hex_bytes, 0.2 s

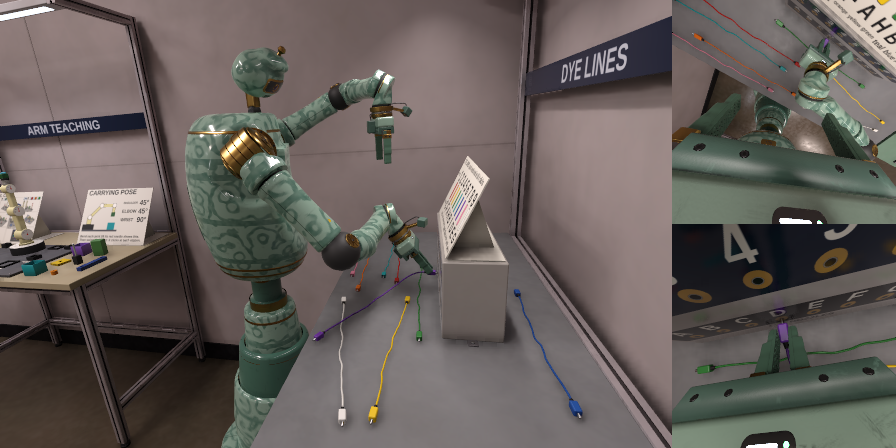R 249 458 1012, 59 79 -13, -23 1 -97, 13. L 139 124 1120, 0 100 0, 8 0 -100, 110. Base. Camera 528, -2 28 96, 100 8 0

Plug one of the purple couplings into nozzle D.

8307FC827800800800FFF800800800800800800000800800800
